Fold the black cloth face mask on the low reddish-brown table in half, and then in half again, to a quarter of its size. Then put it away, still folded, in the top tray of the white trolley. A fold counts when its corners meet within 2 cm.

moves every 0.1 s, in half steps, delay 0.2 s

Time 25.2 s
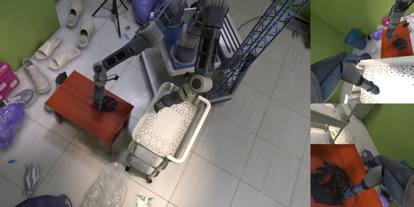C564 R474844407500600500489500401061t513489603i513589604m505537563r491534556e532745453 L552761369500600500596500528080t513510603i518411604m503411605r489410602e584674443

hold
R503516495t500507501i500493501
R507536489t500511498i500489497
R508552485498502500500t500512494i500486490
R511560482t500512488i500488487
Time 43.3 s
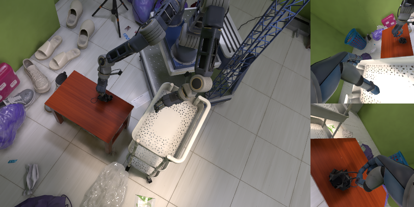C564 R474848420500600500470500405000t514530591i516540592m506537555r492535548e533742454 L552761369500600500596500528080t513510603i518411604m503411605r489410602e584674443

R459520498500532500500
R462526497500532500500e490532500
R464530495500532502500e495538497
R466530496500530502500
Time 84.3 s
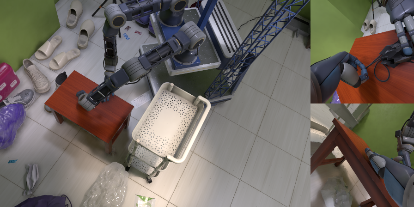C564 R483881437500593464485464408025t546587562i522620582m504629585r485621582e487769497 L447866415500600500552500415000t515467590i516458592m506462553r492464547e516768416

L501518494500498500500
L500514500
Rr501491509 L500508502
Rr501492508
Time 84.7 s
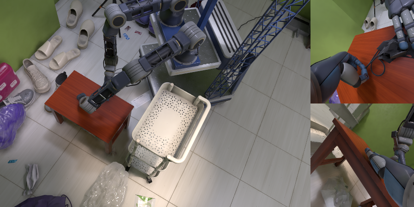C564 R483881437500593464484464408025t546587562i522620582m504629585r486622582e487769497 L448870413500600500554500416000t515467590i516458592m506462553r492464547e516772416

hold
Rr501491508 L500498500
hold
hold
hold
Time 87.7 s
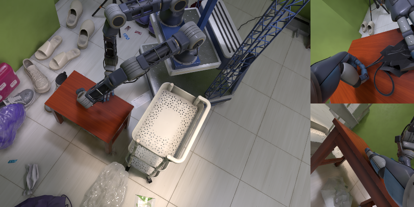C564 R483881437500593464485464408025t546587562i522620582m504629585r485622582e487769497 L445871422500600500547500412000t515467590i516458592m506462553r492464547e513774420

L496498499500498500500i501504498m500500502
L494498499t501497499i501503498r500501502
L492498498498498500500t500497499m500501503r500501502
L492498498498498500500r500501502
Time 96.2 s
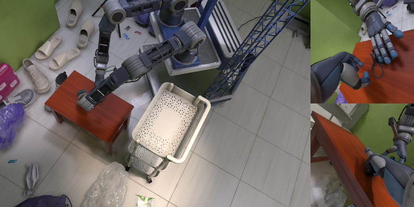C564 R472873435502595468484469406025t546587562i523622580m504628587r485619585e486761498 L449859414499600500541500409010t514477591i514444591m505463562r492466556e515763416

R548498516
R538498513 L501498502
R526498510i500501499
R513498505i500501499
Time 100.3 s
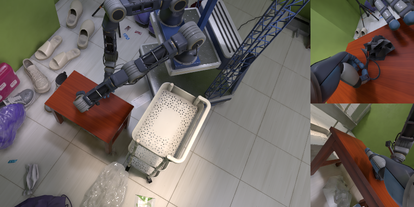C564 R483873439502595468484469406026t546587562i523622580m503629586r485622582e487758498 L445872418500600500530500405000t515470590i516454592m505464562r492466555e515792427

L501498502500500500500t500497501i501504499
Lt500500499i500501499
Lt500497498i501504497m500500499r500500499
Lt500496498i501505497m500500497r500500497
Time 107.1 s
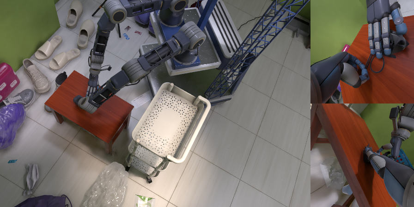C564 R460876441496600494483494402025t546587562i523620581m504629585r485622581e487758496 L443871409500600500573500432000t515468591i516457592m505463554r492464548e516773417

Ri499499501 L501498494498498500500
Rr500499500
hold
Rr500498501
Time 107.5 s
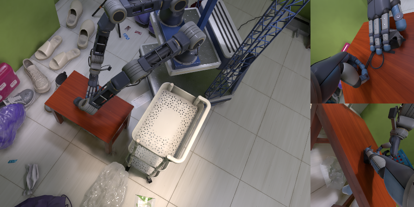C564 R460876441496600494483494402025t546587562i522620582m504629585r485623581e487758496 L443872408500600500574500433000t515468591i516457592m505463554r492464548e516773416

Rr500498502
Ri501500500
R501506502499500498500r500498503
R501510502493500496500
R504512501488500497500
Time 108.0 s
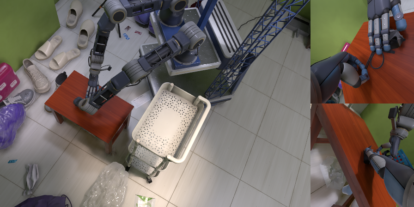C564 R459876441496600494484493402025t546587562i522620582m504629586r485622581e487759497 L443872408500600500574500433000t515468591i516457592m505463554r492464548e516773416

R504516501484500496500
R502518499483498496500i500501500
R502518499484498496500
R502518499484498498500m500496504
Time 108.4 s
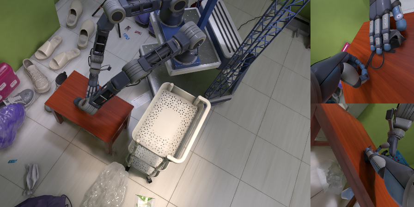C564 R460878441498598482484482403025t546587562i523620582m504629586r485622581e485765501 L443872408500600500574500433000t515468591i516457592m505463554r492464548e516773416

R503518497484500498500r500497504
R503516497486500499500
R503514497490498498500
R502510499i500499501r500496505
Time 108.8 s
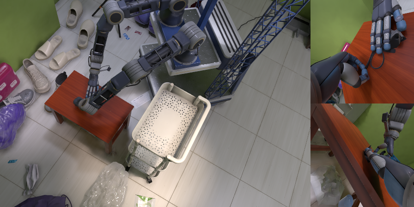C564 R459881439499595468484468407025t546587562i523621581m504628586r485623580e485773506 L443872408500600499574500433000t515468591i516457592m505463554r492464548e516773416

R502508500502500499500m500497503
Ri500499500r500496505
Ri499499500r500495505
R504504501i499499501
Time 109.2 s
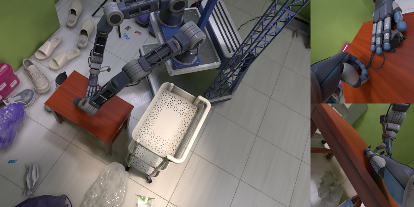C564 R459882439499593463485464408025t546587562i523621581m504628586r486623580e485775506 L443872408500600500574500433000t515468591i516457592m505463554r492464548e516773416

hold
R504506501i500499501r500494506
R503508503r500494506
R503508503
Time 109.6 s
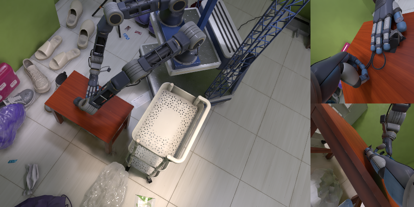C564 R459882439499593463485464408025t546587562i522620581m503628586r485623580e485775506 L443872408500600500574500433000t515468591i516457592m505463554r492464548e516773416

Rm500497503r500493507
R503508503
Ri501499501r500493508
R503510503m500497504
Rr499492509
Ri500499502
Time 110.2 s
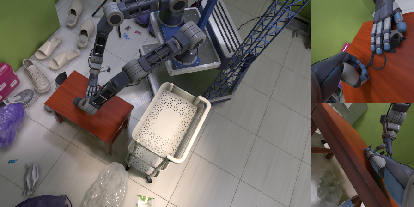C564 R459882439499593463485463408025t546587562i522620581m504629585r485623580e485776506 L443872408500600500574500433000t515468591i516457592m505463554r492464548e516773416

Rr499491510
hold
R505510503r499490510
Rm500497503
Rr499490510
hold
Rr499489510
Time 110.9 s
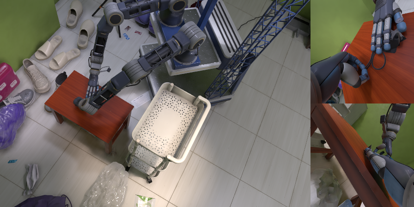C564 R459882438498593462485463408025t546587562i523621581m504629586r485623580e485776506 L443872408500600500574500433000t515468591i516457592m505463554r492464548e516773416

hold
Rr499489511
Rr499489511
hold
Rr499488512
R505504503
R505498503
R503488503r499488511
R501480502507500496500m500499501
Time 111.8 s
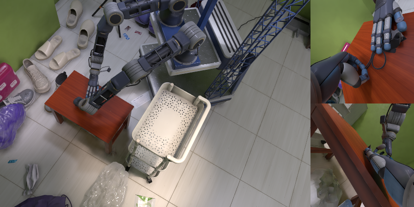C564 R459881439498593463485463408024t546587562i522620582m503627587r484622582e485775506 L443872408500600500574500433000t515468591i516457592m505463554r492464548e516773416

R502474500m500501499r500491508
R502472500i500501499m500502498r501495505
R508468500502502499500m500502498r501499501
R514466501502502499500r501507493
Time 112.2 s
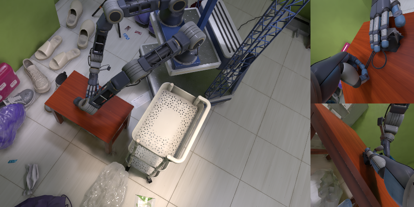C564 R460877439500594466485466407024t546587562i522620582m504627587r484612591e484769506 L443872408500600500574500433000t515468591i516457592m505463554r492464548e516773416

R532472506507500498500m500501499r501509491
R551480510509500498500
R563482513509500498500r500504496
R565484514509498498500
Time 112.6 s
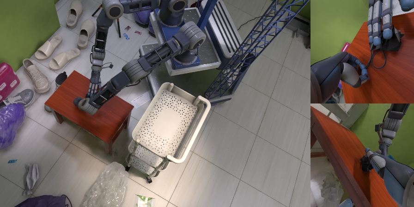C564 R467871440501595470483470406025t546587562i522620582m504629586r485620584e484759506 L443872408500600500574500433000t515468591i516457592m505463554r492464548e516773416

R555486511509498498500
R541490510506500499500
R525494506504500499500
hold
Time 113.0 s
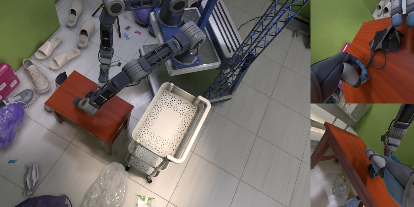C564 R478868443502597476484476404025t546587562i522620582m504629586r485621582e485752503 L443872408500600500574500433000t515468591i516457592m505463554r492464548e516773416

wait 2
Lt500497499i500502498m500500501r500500501
Lt500502499i500496499m500499503r500501504
Lt500507500i499489499m500501506r500501505
Lt500509501i499489500m500501503r500501505
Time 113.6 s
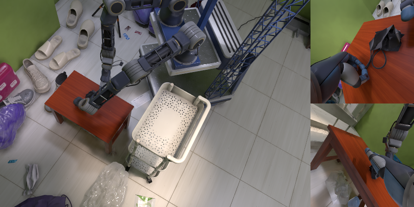C564 R479868443503597477484477404025t546587562i522620582m504629586r485621582e485752503 L443872408500600500574500433000t515468590i516456592m506462555r492465549e516773416

Lt500506501m500500502r500501504
Lt500503500m500500503
hold
hold
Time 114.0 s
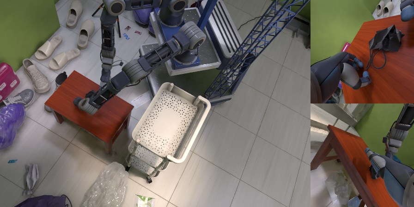C564 R479868443503597477484477404025t546587562i522620582m504629586r485621582e485752503 L443872408500600500574500433009t515476591i515445592m506463560r492466555e516773416

hold
hold
L502492500
L502486499502502500500
L500478498
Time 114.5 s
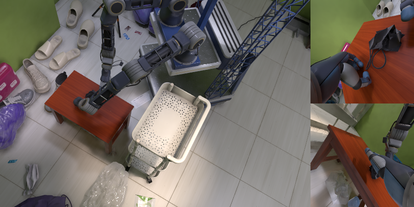C564 R479868443503597477484477404025t546587562i522620582m504629586r485621582e485752503 L443871408500600500574500433010t515477590i515445592m506463562r492466555e516772416

L502474500500504500500
L508474502500512500500
L516478504500520500500
L521482505500528500500
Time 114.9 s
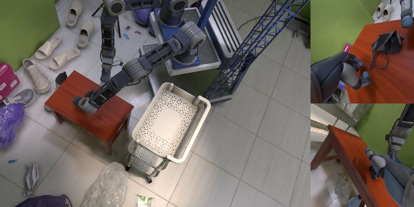C564 R479868443503597477484477404025t546587562i522620582m504629586r485621582e485752503 L444866407500600500571500429010t515477590i515445592m506463562r492466555e516769415

L523486506500532500500
L524486504500532500500
L525486506500532500500
L521486505500528500500
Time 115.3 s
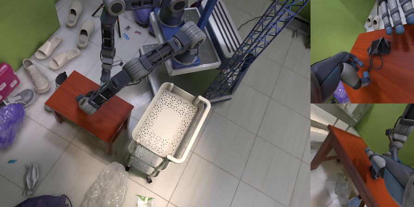C564 R479868443503597477484477404025t546587562i522620582m504629586r485621582e485752503 L449863409500600500553500415010t515477590i515445592m506463562r492466555e516767415

L516490504500520500500
L510494502500512500500
hold
hold
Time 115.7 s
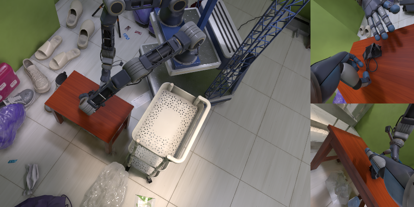C564 R479868443503597477484477404025t546587562i522620582m504629586r485621582e485752503 L452862409500600500539500408010t515477590i515445592m506463562r492466555e516767415

R487488501496494501500 L491490494500492500500
R470478503491486502500 L481482485500482500500
R454474503489480503500 L472476479500474500500
R444478503489476503500 L469474476500470500500
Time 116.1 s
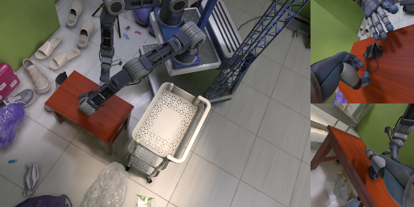C564 R476866443503596474489474404025t546587562i522620582m504629586r485621582e484751506 L450860408500600500544500410010t515477590i515445592m506463562r492466555e516766415

R439490504489474502500 L472476479500474500500
R440502502492472500500 L481484483500482500500
R448512502494474501500 L490490491500490502500
R459518500494480499500
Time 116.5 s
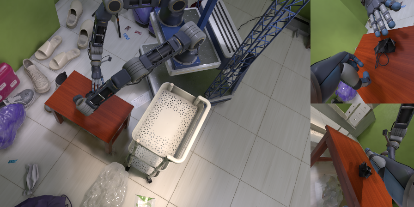C564 R463864444508594467508467406025t546587562i522620582m504629586r485621582e483757508 L444856403500600500560500420010t515477590i515445592m506463562r492466555e517766414

R477526501496488499500 L501498502500500500500
R495530497
R504528493 L502498500
R509524490
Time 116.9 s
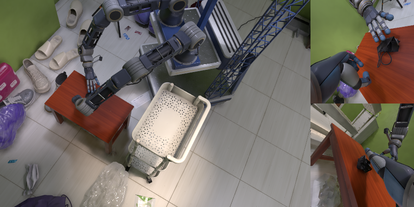C564 R458870443512593466517464408025t546587562i522620582m504629586r485621582e484768505 L444855403500600500561500421010t515477590i515445592m506463562r492466555e517765414

R511522488
R512520486
R512518486
R511520488
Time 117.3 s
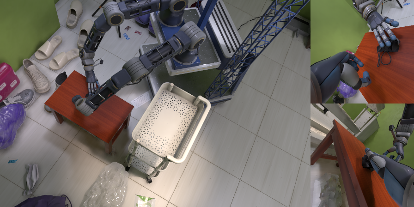C564 R460875441511593466517464408025t546587562i522620582m504629586r485621582e485774504 L444855403500600500561500421010t515477590i515445592m506463562r492466555e517765414

R509520490
R506518491
R503514495
R502510499
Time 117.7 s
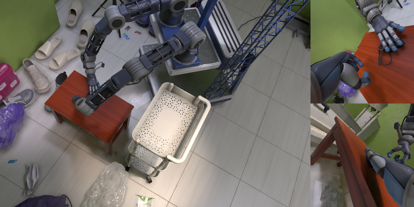C564 R461880438511593466517464408025t546587562i522620582m504629586r485621582e487779502 L444855403500600500561500421010t515477590i515445592m506463562r492466555e517765414

hold
R502500500
hold
hold
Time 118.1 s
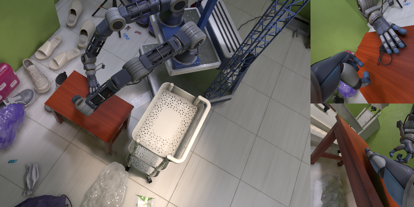C564 R462881438511593466517464408025t546587562i522620581m504629586r485622582e487780502 L444855403500600500561500421010t515477590i515445592m506463562r492466555e517765414

R502502500
R502506500
R502508500
R501510502
R501510502
R501508502r500497503
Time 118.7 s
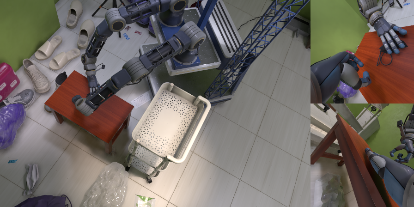C564 R462882438511593465517463408026t546587562i522621581m504630585r485623580e488782502 L444855403500600500561500421010t515477590i515445592m506463562r492466555e517765414

R501508502r500497504
Rr500496505
R501508502m500497503r500495506
Ri500498503r500494507
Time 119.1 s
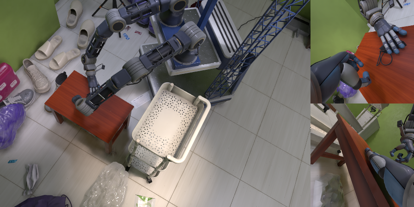C564 R462883438511593464517462409027t546587562i523622580m504631583r485625578e488783502 L444855403500600500561500421010t515477590i515445592m506463562r492466555e517766414

Rm500496504
R503508503i499497503r500493508
Ri499498502m499497504
Ri499497503m499497504r500492508
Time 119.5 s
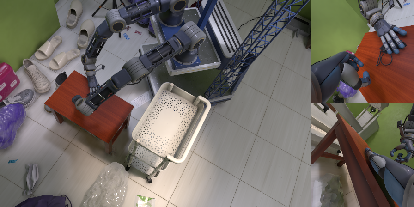C564 R461883438511592463517462409027t546587562i523622580m504630584r485624579e488784502 L444855403500600500561500421010t515477590i515445592m506463562r492466555e517766414

Ri500496503r500492509
Ri500496504m499495505
Rm499495505r500491510
Ri500499502m499495505
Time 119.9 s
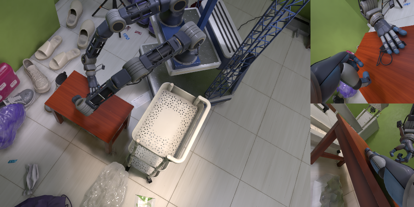C564 R461883438511592463517462409026t546587562i523620581m504630584r485624580e488784502 L444855403500600500561500421010t515477590i515445592m506463562r492466555e517766414

Ri500498502m499495505r500491510
R503508505508502502500i500497503m499495506r500490510 L503502503500504502500
R503506505511502507500i499497504 L511510507497510505500
R502504507514504512500i499496504r500490510 L520520513496518507500
R502504507515506516500i499497504 L525526516493526511500
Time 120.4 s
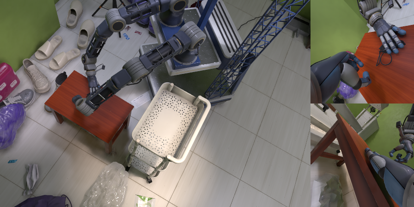C564 R461883438508593464518463409025t546587562i523620581m504629585r485622581e487782502 L445857403498600499558501419010t515477590i515445592m506463562r492466555e517765414

R502502507516506518500i500498503 L528532519493530513500
R502502507516506518500i500497503 L530532520493530513500e503502495
R502504507517506516500i500497503m500496505 L528530519493528513500
R502504507515504514500i500498502r500493507 L521522513496522509500
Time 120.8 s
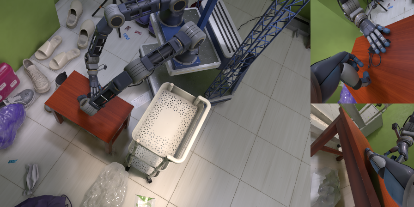C564 R461881438495595469518470406025t546587562i522621581m503629586r485620584e485774503 L450864407489599496540501408010t515477590i515445592m506463562r492466555e518765412

R502506507512504509500i501497504r500494506 L513512507497514505500
Ri501496504m500494506 L505504505
hold
Ri501496504
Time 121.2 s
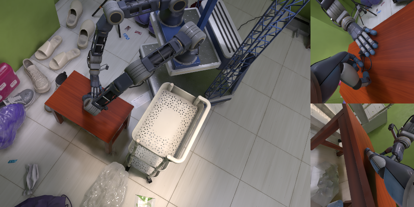C564 R461880439488595473517475405026t546587562i522621580m504629585r485619585e485770504 L453867409484599495529500404010t515477590i515445592m506463562r492466555e519766411

Rm500496504
Ri501496505
Rm500495505r501495504 L502500500
Rr501496504 L502504500
Ri501495505r501497503 L500510500
Rr501498502 L500512502
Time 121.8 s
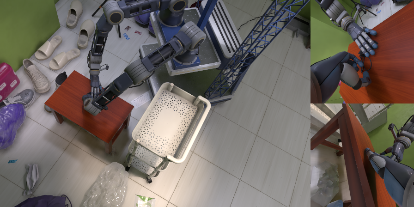C564 R461880439488595473517475405026t546587562i522621580m504629585r485619585e485770504 L453868409484599495529500404010t515477590i515445592m506463562r492466555e519766411

Ri502495506 L500512502502502500500
Rr501498502 L500514502
Ri502494506r501499501 L501514502500500502500
Rr501500500 L500508500
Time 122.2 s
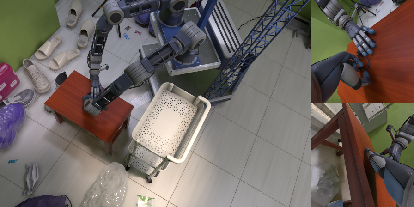C564 R461880439488595473517475405026t546587562i522622580m504629585r485619585e485770504 L453871409484599496528500404010t515477590i515445592m506463562r492466555e519771412

R501510504508500502500m500495506 L500504498
Rr501501499
Ri501494507 L502502500i499499501
R503508505r500501499
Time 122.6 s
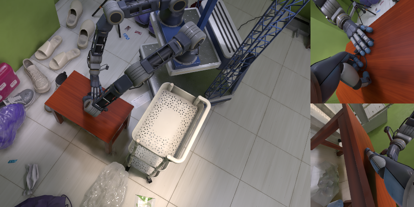C564 R461880439488596473517475405026t546587562i523621580m504630585r485620584e485770504 L453872410483598495528500404009t515476590i515445591m506463562r492466555e519772412

Ri501493508m499495506r500501499
Rr499501499
Rm500495505
Rm500494506 Lt500495500i500504501
Ri502493507m500495505 L502500500
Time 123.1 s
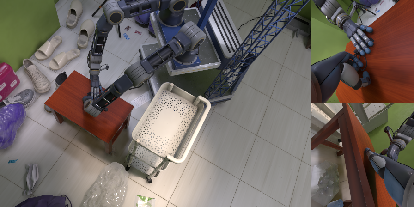C564 R461880439488596473517475405026t546587562i522622580m503630585r485621582e485770504 L453872410483598495528500404009t515476590i515445591m506463562r492466555e519772412

Rm500494506
Li501504500
Ri502492508 L502500499i501505500
Rm500494506 Lt500504500
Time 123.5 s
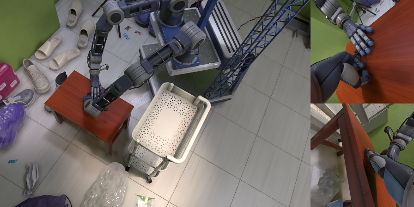C564 R461880439488596473517475405026t546587562i522621580m503629585r485621582e485770504 L453872410483598495528500404003t515472590i515449591m506463562r492466555e519771412

Li500504501
L502498500i500504501
Ri502492508 Li500504500
Lt500498500i500501500
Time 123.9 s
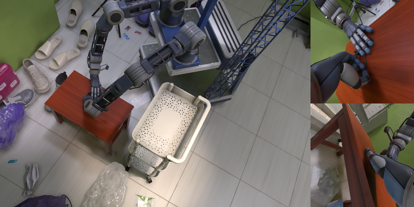C564 R461880439488596473517475405025t546587562i522621581m503629585r485621582e485770504 L453872410483598495528500404003t515475590i516454591m506463562r492466555e519771412

Lt500495499i500502499m500500498r500500498
Rm500494506 Lt500495499i500502499m500500497
Lt500495499i500503499r500500497
Lt500496499i500503499m500500497
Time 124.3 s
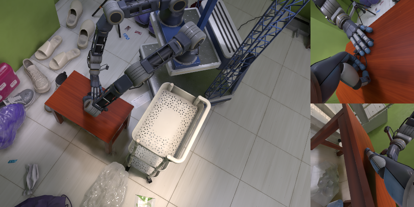C564 R461880439488596473517475405025t546587562i522621581m504629585r485621582e485770504 L453872410483598495528500404000t515472590i516457591m506463561r492466554e519771412

Rm500494507 Lt500497499r500500498
Ri502491509 Lt500497499i500503499m500500497r500500498
Lr500500498
Rm500494506 Lt501496499i501503498m500500497r500500498
Rm500495505 L500496500r500499498
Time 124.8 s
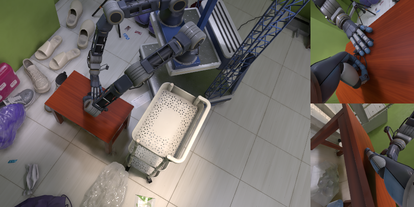C564 R461880439488596473517475405025t546587562i522621581m504629586r485621582e485770504 L453872410483598495528500404000t514469589i516459591m506463557r492466551e519771412

R501506504 L500492500i501504498
R501504504m500494506 L498488501t500496499
R503504505m500495505 L496484501500498498500r500499499
L493480502500494498500
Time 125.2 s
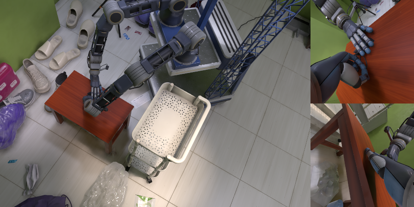C564 R461880439488596473517475405025t546587562i523620582m504628586r485621582e485770504 L453871409483598495528500404000t515469590i518459591m506463554r492465549e519770412

L487480503501484496500m500499500
Ri501493507 L485482503501478496500t500496498
Rm500497504 L487486503501482496500
Rm500497503 L491490502500488498500
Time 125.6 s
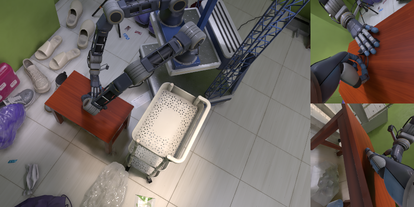C564 R461880439488596474517476404024t546587562i523619582m504627587r485621582e485769504 L450868410486599494536500407000t515469590i518459592m506463554r492465548e518766413

Ri502494506
Rm501496504
Rm501497503 L500498500
hold
